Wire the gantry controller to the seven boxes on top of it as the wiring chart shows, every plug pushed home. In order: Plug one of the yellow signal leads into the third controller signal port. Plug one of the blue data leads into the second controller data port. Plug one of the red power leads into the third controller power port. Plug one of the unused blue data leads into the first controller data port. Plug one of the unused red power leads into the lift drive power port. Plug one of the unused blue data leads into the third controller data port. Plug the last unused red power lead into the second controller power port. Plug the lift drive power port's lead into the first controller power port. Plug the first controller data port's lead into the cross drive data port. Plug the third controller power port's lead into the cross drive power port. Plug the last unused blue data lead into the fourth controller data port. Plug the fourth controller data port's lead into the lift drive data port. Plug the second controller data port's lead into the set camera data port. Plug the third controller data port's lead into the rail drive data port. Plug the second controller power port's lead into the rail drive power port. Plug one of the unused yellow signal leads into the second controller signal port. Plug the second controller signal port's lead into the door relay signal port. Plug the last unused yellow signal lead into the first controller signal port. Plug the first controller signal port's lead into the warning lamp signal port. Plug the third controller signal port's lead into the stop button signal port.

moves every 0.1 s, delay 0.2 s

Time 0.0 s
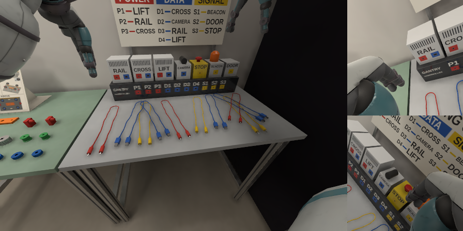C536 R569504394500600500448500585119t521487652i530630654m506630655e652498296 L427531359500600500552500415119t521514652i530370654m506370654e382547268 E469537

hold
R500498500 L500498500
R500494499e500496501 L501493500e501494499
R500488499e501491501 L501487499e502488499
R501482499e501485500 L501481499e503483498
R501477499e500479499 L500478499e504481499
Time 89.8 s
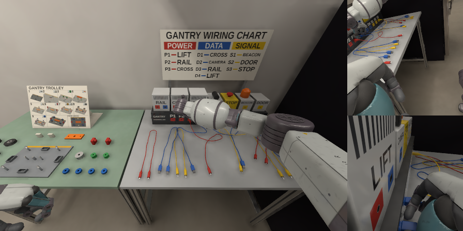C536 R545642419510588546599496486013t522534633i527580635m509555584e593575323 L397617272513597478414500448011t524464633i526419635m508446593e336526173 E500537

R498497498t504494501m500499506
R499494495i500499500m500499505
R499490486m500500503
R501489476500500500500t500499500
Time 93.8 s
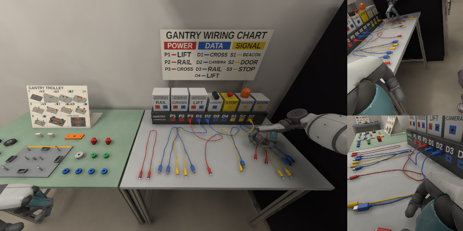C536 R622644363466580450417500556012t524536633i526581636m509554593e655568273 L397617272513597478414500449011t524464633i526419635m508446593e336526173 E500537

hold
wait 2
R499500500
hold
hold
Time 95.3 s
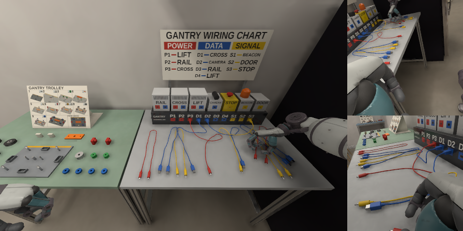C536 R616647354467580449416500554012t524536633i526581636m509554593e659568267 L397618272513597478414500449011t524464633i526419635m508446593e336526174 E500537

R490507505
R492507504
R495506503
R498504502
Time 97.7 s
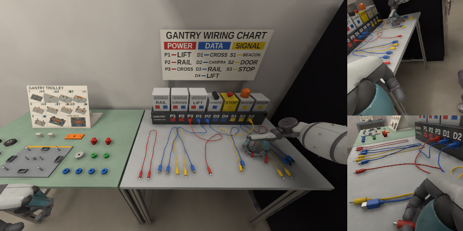C536 R611653355467580449416500554000t524542632i529569635m509555588e657570269 L397618272513597478414500449011t524464633i526419635m508446593e336526174 E500537

R500502500t503517491i502483489m500500496
Rm500500496
Rt503517492m500500496
Rm500501497
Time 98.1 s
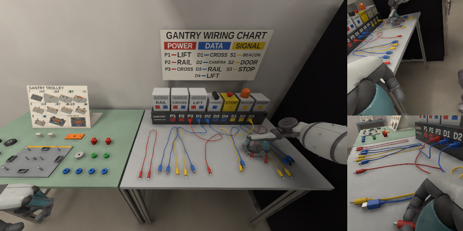C536 R611653355467580449416500554000t524543632i527569635m509555583e658570269 L397618272513597478414500449011t524464633i526419635m508446593e336526174 E500537

hold
hold
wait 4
R500498500
R500494499
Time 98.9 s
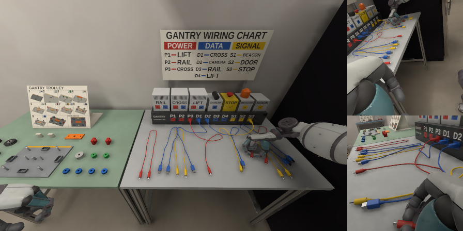C536 R611653355467580449416500554000t524542633i528569636m509556579e658570269 L397618272513597478414500449011t524464633i526419635m508446593e336526174 E500537

R500489500t503515493i503484490
R500484501t502511495i501488493m500501499
R501482503500501500500t502507497i502492495m500501498
R503480504500503500500m500500499
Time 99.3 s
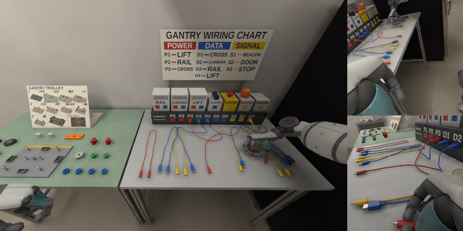C536 R611651355467580449416500554000t524542633i527569636m509556579e658569268 L397618272513597478414500449011t524464633i526419635m508446593e336526173 E500537

R506473507500505500500
R508464510501507500500e507484492
R509455512501508500500
R511450513501509499500
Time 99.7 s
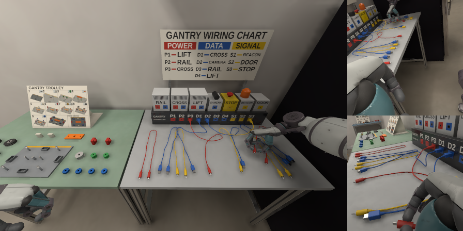C536 R612642357466580451418500557000t525542633i528569635m509556577e660566266 L397618272513597478414500449011t524464633i526419635m508446593e336526173 E500537

R513448514501510499500
R515446516501512499500t502508497i501491495m500500501
R515445515501513499500e507480488
R515443515501514499500e507479487
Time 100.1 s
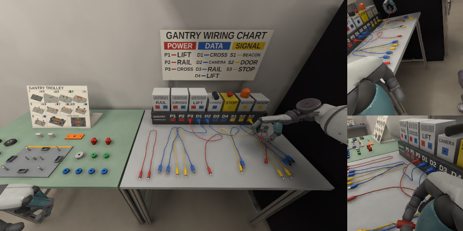C536 R617619363460581458428500569000t525542633i528569635m509556578e664557260 L397618272513597478414500449011t524464633i526419635m508446593e336526174 E500537

R515443516501515499500i501492495e506481489
R515444518501516498500i501491495
R517442520501516498500t502510496i501489494
R519440522501516498500t502512495i502488493
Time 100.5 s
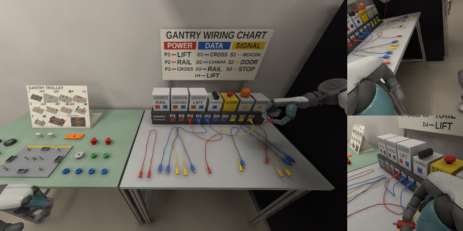C536 R623595371453582468444500583000t525542633i528569635m509556578e666549256 L397617271513597478414500449011t524464633i526419635m508446593e336526173 E500537

R519440522501517498500t503514494i503486492
R516440521501517498500t503516493i504485491e499482501
R514441517501517498500t503517492i503483489
R513441514501516497500
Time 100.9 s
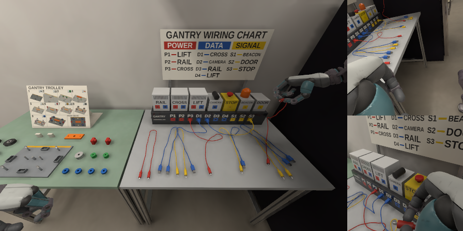C536 R631570380449584480465501594000t525542633i529569636m509556578e666542256 L397617271513597478414500449011t524464633i526419635m508446593e336526173 E500537

R511445514501516497500
R509447515501516497500
R509450514501515498500e496481508
R509452512500514498500
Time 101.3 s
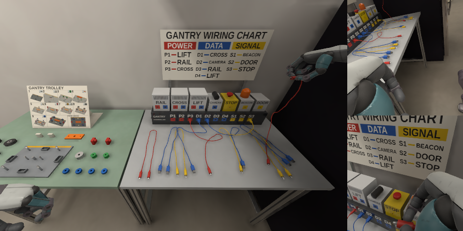C536 R636546387449586494489501599000t525543633i527569636m509556578e665536259 L397618272513597478414500449011t524464633i526419635m508446593e336526174 E500537

R507451510500512498500
R505451509500511497500
R504453507500510497500
R502457505500509498500e491478511
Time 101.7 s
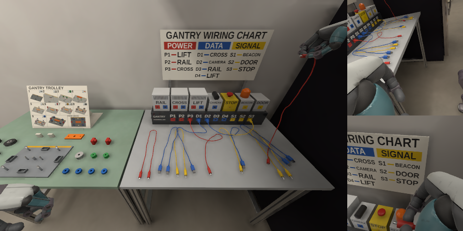C536 R640525393450586503508501600000t525543633i527569636m509556578e662528264 L397618272513597478414500449011t524464633i526419635m508446593e336526174 E500537

R501460504500507498500e491478510
R501462503500506498500e490481512
R500461502501504499500t502515493i503484490e490480510
R501471502499504499500t503517492i504483489e490483509
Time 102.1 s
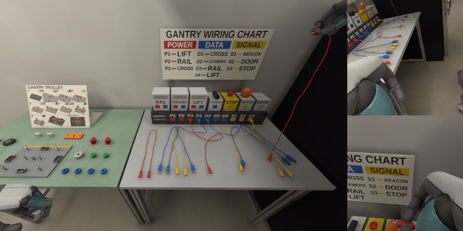C536 R641509394452588508519501598000t525543633i527569636m509556578e659521267 L397617271513597478414500449011t524464633i526419635m508446593e337526173 E500537

R501468501500503499500
R501469500t502515493i502484490
R501473501500501499500i503485491
R500470501t501510495i502489493m500500499
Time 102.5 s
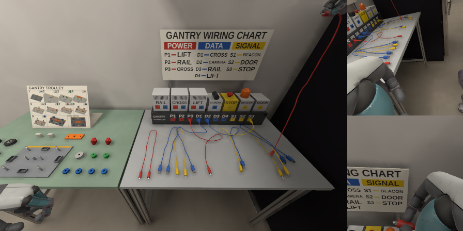C536 R642493396454588511525501597000t525543633i527569636m509556578e653513273 L397618272513597478414500449011t524464633i526419635m508446593e336526174 E500537

R499472501t501507497i501491495
R498472500
R499474500i502492495
R500476500m500500501e487480505
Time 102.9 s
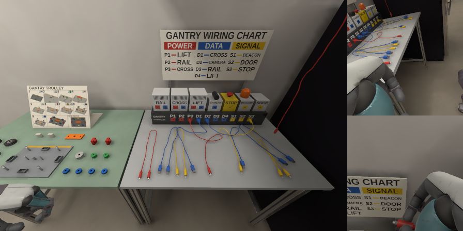C536 R642482396454588512526500597000t525542633i527569636m509556578e649507276 L397618272513597478414500449011t524464633i526419635m508446593e336526174 E500537

R499482500
R499487500
R499493500
hold
